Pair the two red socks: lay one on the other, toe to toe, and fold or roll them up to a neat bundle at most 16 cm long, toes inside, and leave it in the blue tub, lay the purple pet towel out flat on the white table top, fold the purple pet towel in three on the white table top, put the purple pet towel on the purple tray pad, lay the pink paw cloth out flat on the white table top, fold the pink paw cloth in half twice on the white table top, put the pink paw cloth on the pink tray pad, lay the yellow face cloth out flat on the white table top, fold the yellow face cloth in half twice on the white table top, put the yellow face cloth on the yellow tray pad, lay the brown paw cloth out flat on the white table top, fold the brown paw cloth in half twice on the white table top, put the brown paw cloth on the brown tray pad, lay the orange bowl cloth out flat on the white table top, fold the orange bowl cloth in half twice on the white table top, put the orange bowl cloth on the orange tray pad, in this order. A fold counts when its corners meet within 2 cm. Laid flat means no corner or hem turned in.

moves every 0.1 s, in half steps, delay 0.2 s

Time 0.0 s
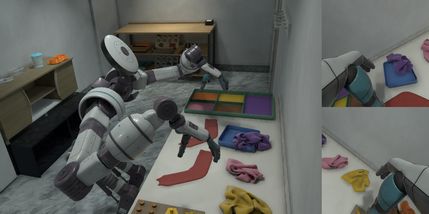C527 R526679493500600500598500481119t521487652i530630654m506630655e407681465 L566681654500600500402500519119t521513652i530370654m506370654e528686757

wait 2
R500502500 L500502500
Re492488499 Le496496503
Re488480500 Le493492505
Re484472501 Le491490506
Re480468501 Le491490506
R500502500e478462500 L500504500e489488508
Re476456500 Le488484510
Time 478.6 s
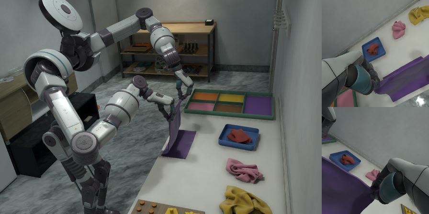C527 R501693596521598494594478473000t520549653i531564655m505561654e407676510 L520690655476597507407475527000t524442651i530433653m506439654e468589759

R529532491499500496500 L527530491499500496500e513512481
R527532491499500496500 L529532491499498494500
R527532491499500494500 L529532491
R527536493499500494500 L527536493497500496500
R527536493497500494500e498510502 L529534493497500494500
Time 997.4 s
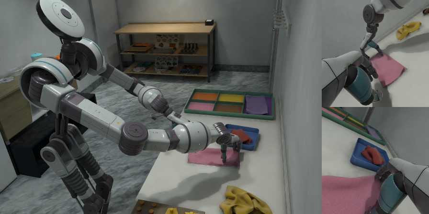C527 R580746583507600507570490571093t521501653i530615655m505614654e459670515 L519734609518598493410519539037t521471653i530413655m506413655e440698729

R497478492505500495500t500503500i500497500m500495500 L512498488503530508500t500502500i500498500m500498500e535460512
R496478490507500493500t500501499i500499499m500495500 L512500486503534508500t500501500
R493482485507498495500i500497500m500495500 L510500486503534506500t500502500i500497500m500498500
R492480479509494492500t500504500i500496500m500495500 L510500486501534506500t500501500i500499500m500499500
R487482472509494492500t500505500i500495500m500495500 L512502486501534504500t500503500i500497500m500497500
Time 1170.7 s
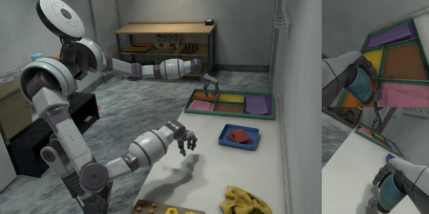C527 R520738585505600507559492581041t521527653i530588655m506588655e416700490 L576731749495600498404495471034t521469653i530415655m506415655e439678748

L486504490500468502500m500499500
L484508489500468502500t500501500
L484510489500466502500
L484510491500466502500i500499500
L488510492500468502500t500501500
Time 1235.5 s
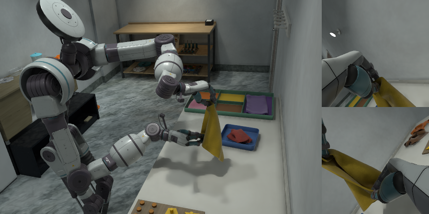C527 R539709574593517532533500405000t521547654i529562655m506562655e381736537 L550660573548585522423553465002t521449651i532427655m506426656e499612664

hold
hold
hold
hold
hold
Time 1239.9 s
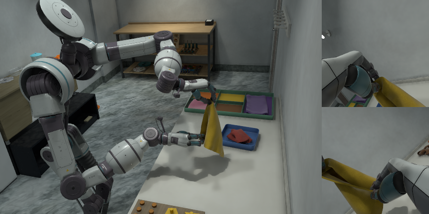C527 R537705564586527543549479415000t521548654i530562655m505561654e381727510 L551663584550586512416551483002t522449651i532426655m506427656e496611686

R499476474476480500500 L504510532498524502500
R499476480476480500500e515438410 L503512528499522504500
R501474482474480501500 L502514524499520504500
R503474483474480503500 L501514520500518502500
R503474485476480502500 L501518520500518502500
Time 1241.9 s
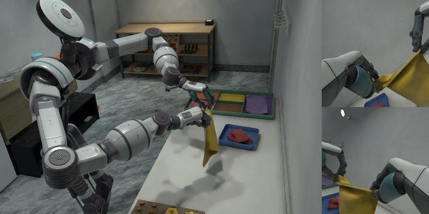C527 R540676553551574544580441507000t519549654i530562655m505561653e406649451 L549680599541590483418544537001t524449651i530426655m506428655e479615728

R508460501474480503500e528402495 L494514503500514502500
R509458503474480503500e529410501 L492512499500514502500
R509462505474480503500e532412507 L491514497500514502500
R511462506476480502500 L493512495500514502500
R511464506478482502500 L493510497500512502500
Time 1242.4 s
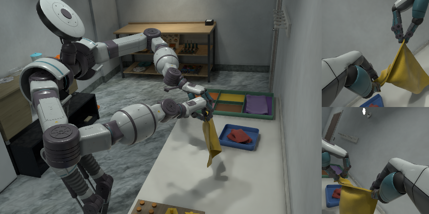C527 R542668554543584534577446534000t519549654i530562655m505562653e413627451 L546683598537590477423543547001t525449651i529426655m506429655e477616731

R509470506480486501500 L496510499500510502500e498492500
R505478505486490502500 L496510499502506500500
R502486502492494501500 L498504498502504500500
L500504500
hold
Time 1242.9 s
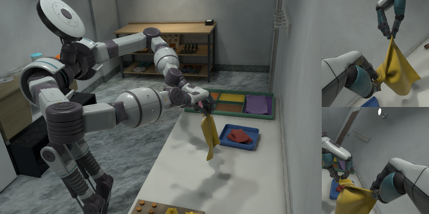C527 R544662555539588527573453549000t519549654i530562655m505562653e418609454 L544685597535590475427543554001t525449651i529426655m506429655e476615732

hold
hold
hold
hold
hold
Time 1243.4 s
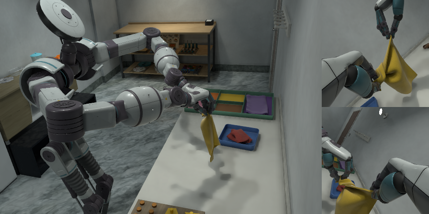C527 R544662555539588526573453549000t519549654i530562655m505562653e418609454 L544685597534590474428543554001t525449651i529426655m506429655e476615732

hold
hold
hold
hold
hold
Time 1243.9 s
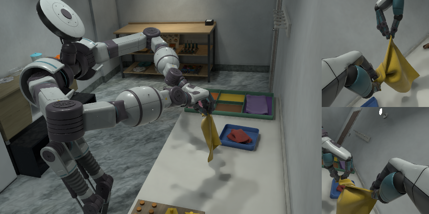C527 R543662555539588526573453549000t519549654i530562655m505562653e418609454 L544685597534590474428543554001t525449651i529426655m506429655e476615732

hold
hold
hold
hold
hold
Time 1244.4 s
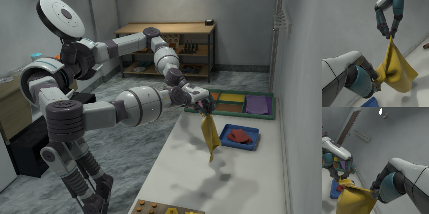C527 R543662555539588526573453549000t519549654i530562655m505562653e418609454 L544685597534590474428543554001t525449651i529426655m506429655e476615732

hold
hold
hold
hold
hold
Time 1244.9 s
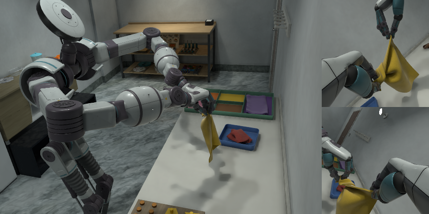C527 R543662555539588526573453549000t519549654i530562655m505562653e418609454 L544685597534590474428543554001t525449651i529426655m506429655e476615732

hold
hold
hold
hold
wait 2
L502506498
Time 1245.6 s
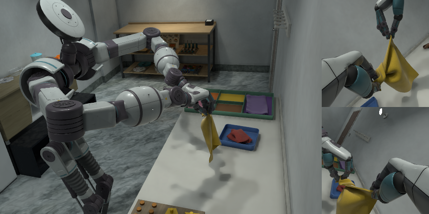C527 R543662555539588526573453549000t519549654i530562655m505562653e418609454 L544685597534590474428543554001t525449651i529426655m506429655e476615732

R500496500 L503506495t500481492i500520492m500509495
R502496500 L503508491t498495498i501509497m500502498
R502494500 L503508491t497505501i501503499m500499499
L501508492t496511502i501498500m500495500
R498496502 L501504494t497508501i500500499m500497500
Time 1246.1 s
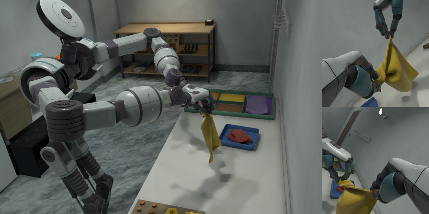C527 R544661554539588526573453549000t519549654i530562655m505562653e418609454 L544686596534590475427543554003t524450652i529426655m506428655e477616731

R498496502 Lt498510501i500496500m500495500
L500498500t500502500i500499500m500499500
R500496502 Lt500503500i500496500m500496500
L497498505498498500500t501500500i500498500m500499500
R500494500 L493498519489494504500t500504500i500495500m500495500
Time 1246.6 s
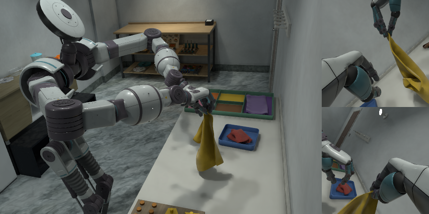C527 R544660555539588526573453549000t519549654i530562655m505562653e418608454 L544686595534591475427542554017t521461653i530424655m506423654e478616730

R500494500 L488498537479488508500t500507500i500493500m500493500
R500490502 L480498546473484509500t500510500i500490500m500490500
R498490502 L473498545471484509500t500501500i500499500m499500500e453540555
R498492500 L469504532471484507500t500501500i500499500m500499500
R500496498 L470510515471484507500t500501500i500499500m500499500
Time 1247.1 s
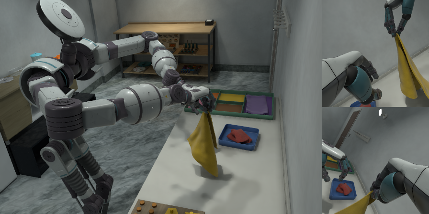C527 R544658555539588526573453549000t519549654i530562655m505562653e418607454 L540685603532587463420546538035t521469653i530414655m506414654e469624741

R502498498 L469520507471484509500t500506500i500494500m500494500
R502496498 L470524505469484509500t500501500i500499500m500499500e475548519
L468528506469482509500t500503500i500498500m500498500
R498496502 L468530506469482509500
L468534506471484509500t500504500i500496500m500496500
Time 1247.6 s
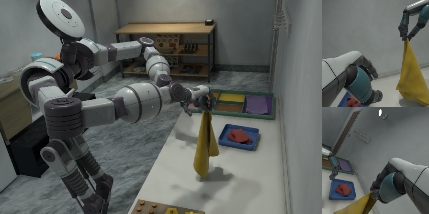C527 R544657554539588526573453549000t519549654i530562655m505562653e417606454 L532689605532577445412546513038t521471653i530413655m506413654e462637747

L472538501471484509500t500501500i500499500m500499500
R500498500 L475538498471484509500t500502500i500498500m500498500
L477538498469482507500i500499500m501500500e485552495
L479536498469482507500t500501500i500499500m500499500
R500498500 L481534497471484509500t501500500i500501500m500501500
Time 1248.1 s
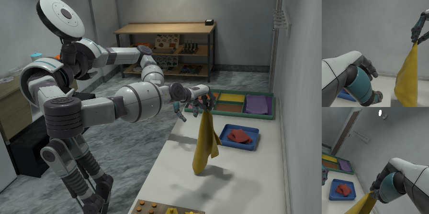C527 R543657555539588526573453549000t519549654i530562655m505562653e417606454 L525698605536563431408538487044t521474653i530409655m506410655e456651748

R500498500 L485534495471484509500
L488530490471482509500t500499500
L487530486471482509500t500499500
R500498500 L487530484471484509500i500501500m500501500
L486530480471484509500t500497500i500502500e481578473
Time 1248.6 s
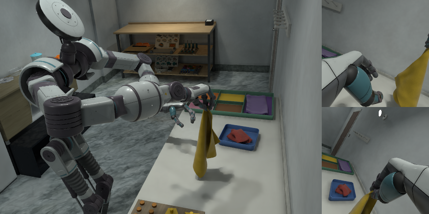C527 R544656555539588526573453549000t519549654i530562655m505562653e417605454 L521705603543547423410524465043t521474653i530410655m506410654e453664744

R500496500 L488528478471482507500t500499500i500501500e472590468
L488530478473482507500t500497500i500502500m500501500e467592463
L492522477475484506500t500501500i500499500e465582463
R500500500 L492522479479488508500i500499500e468568467
R500500500 L495516485485492505500t500501500i500499500e473552474
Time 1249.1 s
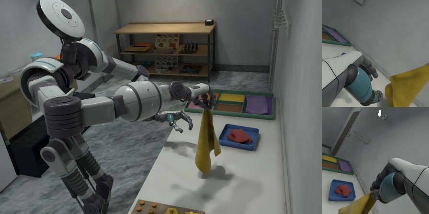C527 R544655555539588526573453549000t519549654i530562655m505562653e417605454 L519712597551531420415506448039t522471653i530412655m506412654e446685736

L499506492492494501500
hold
L500500500
hold
hold
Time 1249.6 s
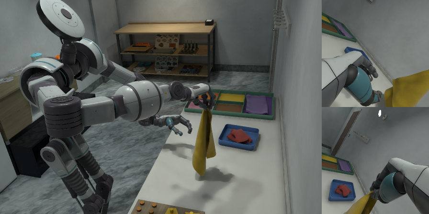C527 R544655555539588526573453549000t519549654i530562655m505562653e417605454 L518714595554526420417500444041t521473653i530411655m506412654e443692733

hold
hold
hold
hold
hold
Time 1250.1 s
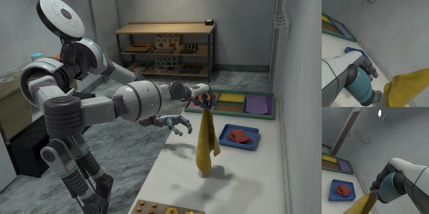C527 R544655555539588526573453549000t519549654i530562655m505562653e417605454 L518714595554526420417500444041t521473653i530411655m506412654e443692733

hold
hold
hold
hold
hold
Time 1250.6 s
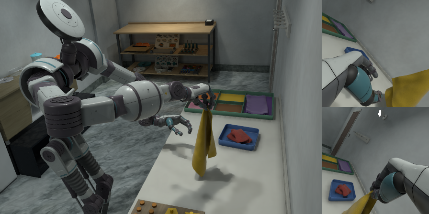C527 R544655555539588526573453549000t519549654i530562655m505562653e417605454 L518714595554526420417500444041t521473653i530411655m506412654e443692733

hold
hold
hold
hold
hold
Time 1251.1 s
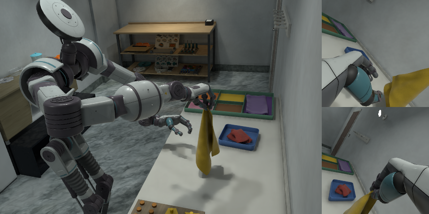C527 R544655555539588526573453549000t519549654i530562655m505562653e417605454 L518714595554526420417500444041t521473653i530411655m506412654e443692733

hold
hold
hold
hold
hold
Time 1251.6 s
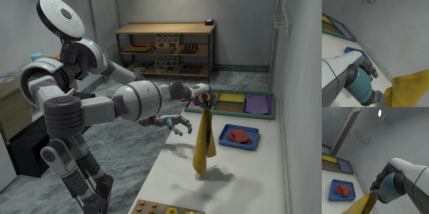C527 R544655555539588526573453549000t519549654i530562655m505562653e417605454 L518714595554526420417500444041t521473653i530411655m506412654e443692733

hold
hold
hold
hold
hold
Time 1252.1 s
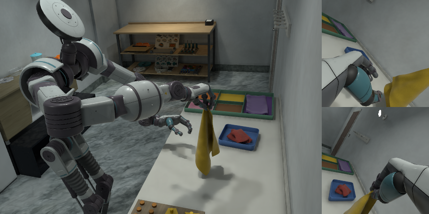C527 R544655555539588526573453549000t519549654i530562655m505562653e417605454 L518714595554526420417500444041t521473653i530411655m506412654e443692733

hold
hold
hold
hold
hold
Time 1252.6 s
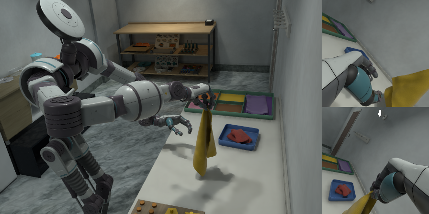C527 R544655555539588526573453549000t519549654i530562655m505562653e417605454 L518714595554526420417500444041t521473653i530411655m506412654e443692733

hold
hold
hold
hold
hold
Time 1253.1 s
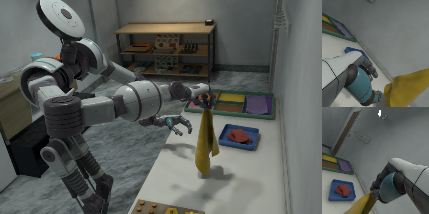C527 R544655555539588526573453549000t519549654i530562655m505562653e417605454 L518714595554526420417500444041t521473653i530411655m506412654e443692733

hold
hold
hold
hold
hold
